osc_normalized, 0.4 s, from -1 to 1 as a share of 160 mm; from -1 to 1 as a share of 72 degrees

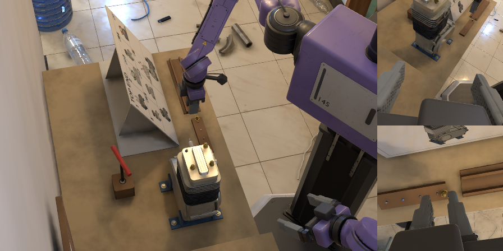R 155 -460 90, 0 0 -100, -55 -83 0, 23. L 394 63 365, -10 -80 -59, -99 13 0, 94. Base. Camera 1100 268 1592, -47 -37 -80, -66 75 5

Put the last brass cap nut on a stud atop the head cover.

[-0.059, 0.027, -0.141, 0.000, 0.000, 0.000, 0.50, 0.000, 0.000, 0.000, 0.000, 0.000, 0.000, -1.00, 0.000, 0.000, 0.000]
